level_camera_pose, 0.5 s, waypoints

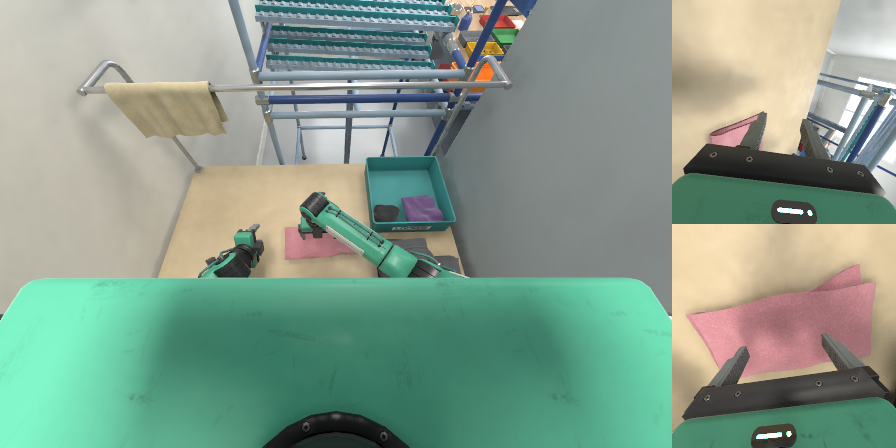R -63 782 361, 0 100 0, 100 0 4, 108. L -269 695 326, -1 62 79, -1 -79 62, 50. Base. Head 0 62. Camera 831, 0 88 47, 100 0 0
R484696340500600500600500504108 L433674332499562579499421562050 B500500500 E500500

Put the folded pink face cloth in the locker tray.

R484703340500600500600500508108
